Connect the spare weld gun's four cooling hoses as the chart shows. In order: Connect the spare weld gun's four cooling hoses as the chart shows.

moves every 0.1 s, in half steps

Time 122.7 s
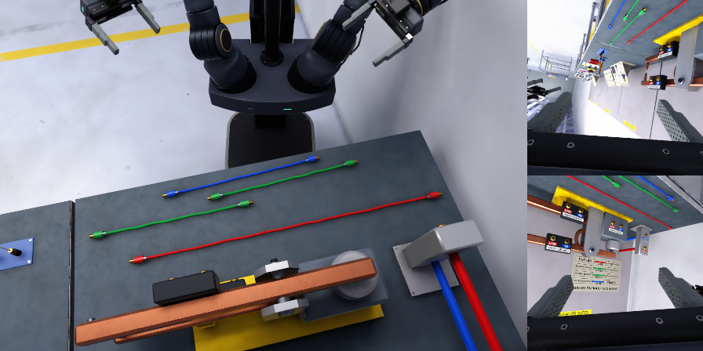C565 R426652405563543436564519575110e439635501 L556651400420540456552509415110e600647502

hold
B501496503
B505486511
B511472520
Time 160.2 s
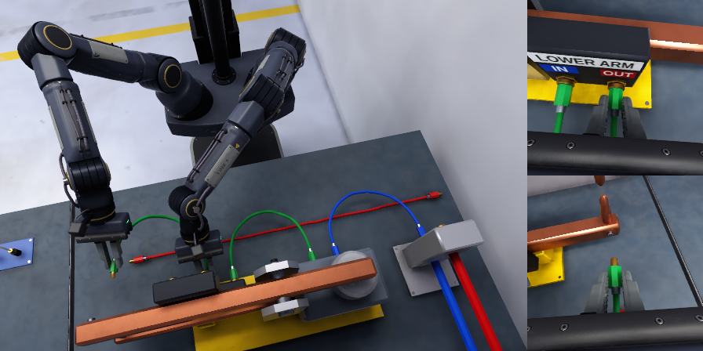C565 R411709284506574433400500492016e379645393 L464733280514577438402500478016e499673380

L500500506497502499500
L500500511
L498500513
L498500513501500502500
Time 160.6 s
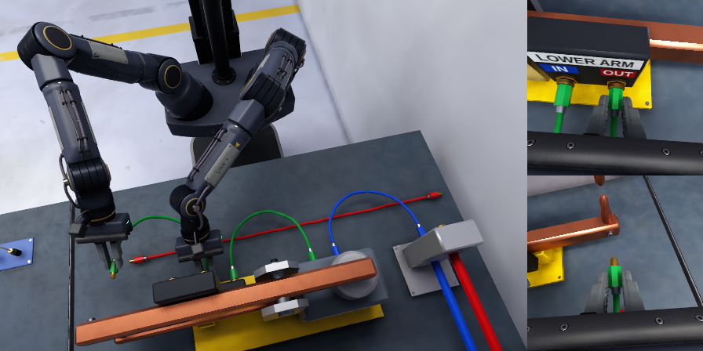C565 R411709283506574433400500492016e379645393 L464734280514576436402500479016e499671381

hold
hold
L501500508502500499514
L501500504
hold
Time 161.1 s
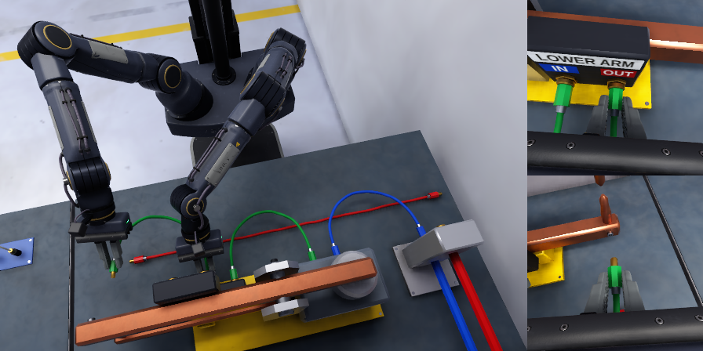C565 R411709284506574433400500492016e379645394 L464734280513576436402500479016e500671381

hold
L501500504
L501498502
hold
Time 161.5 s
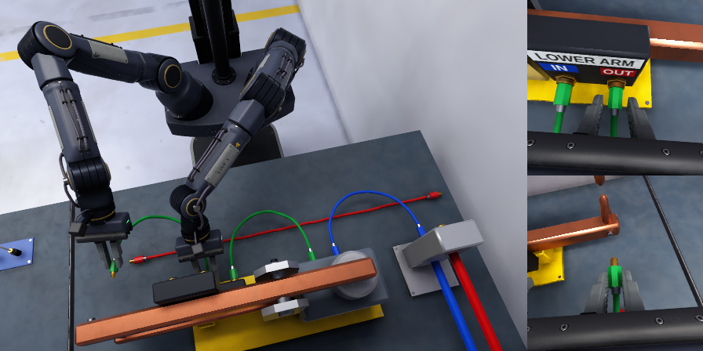C565 R411709284506574433400500492016e379645393 L464734280513576437402500479030e499672381

hold
hold
R508494504 L503482514500492500500
R517492505 L507464527500484500500
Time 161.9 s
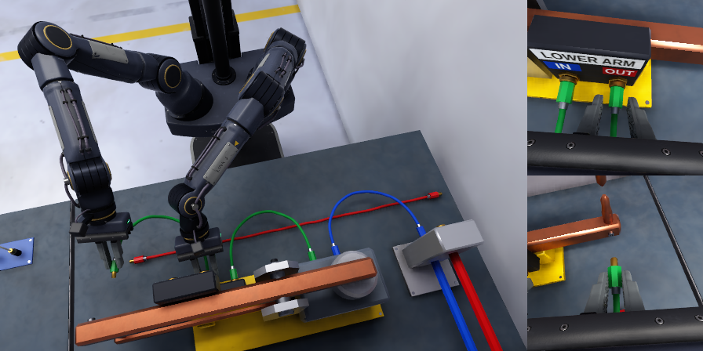C565 R412708284506574433400500492016e379645393 L464732281516576438403500475030e499671381

R526488508500498500500 L532452542503476501500
R535484509500496500500 L566452551505466502500
R544482510500496500500 L596464551505464502500
R553480511500496500500 L615478549504466501500
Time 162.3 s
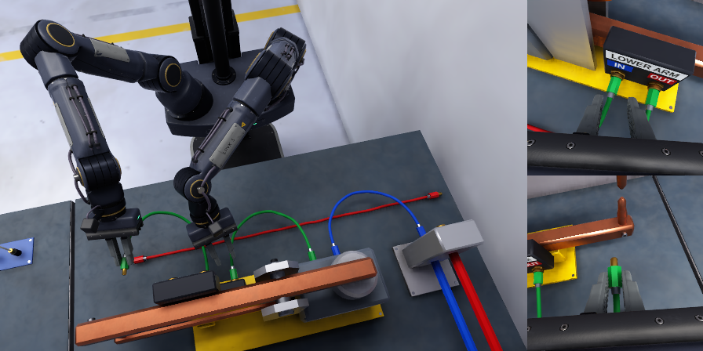C565 R420706285507574433401500489016e381644393 L480723291529578445412499453030e503660387

R560476513500496500500 L628488544503468501500e563458523
R564474514500496500500 L625494541503470503500
R566474513500494500500 L628496540505470502500
R566474513500494500500 L626496541504470501500
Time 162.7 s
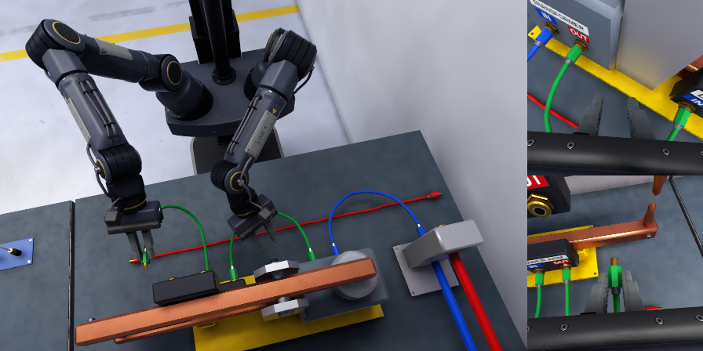C565 R434700287510574434401500486016e385642392 L507722300539580455425499434030e517651393

R566474513500496500500 L623496542503472501500
R567472515500496500500e519504481 L621496545503472503500
R566472513500496500500 L621496543503472503500
R565474511500494500500 L621496543503470503500
